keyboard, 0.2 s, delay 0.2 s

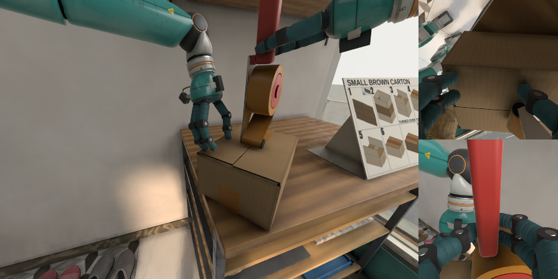R 110 -51 319, -72 24 65, 63 -17 76, 15, tips 0 -18 144, 12 15 146, -12 15 146. L 22 137 316, 25 94 -24, 59 5 81, 68, tips 0 43 145, 12 -43 146, -12 -41 147. Base. Head 8 24. Camera 271, 0 40 91, 100 0 0

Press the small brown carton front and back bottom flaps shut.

R> a6 f1 s9 x15 L> x1
